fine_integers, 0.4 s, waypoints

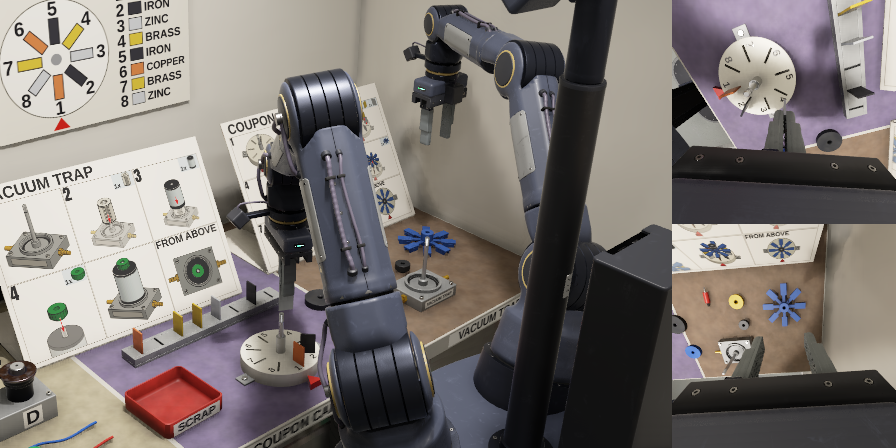R 546 -471 241, 0 0 -100, 0 -100 0, 50. L 450 3 115, 0 -1 -100, 92 -40 0, 2. Base. Camera -566 938 930, 62 -64 -45, -70 -71 5
54558,-47087,24135,-31387,-9,-24,4964,45043,287,11537,26256,17195,-91,176,0,0,0

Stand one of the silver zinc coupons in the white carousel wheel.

54560,-47086,24140,-31400,-8,-28,4964,41801,45,9255,23177,21163,-91,0,2,-5,-1
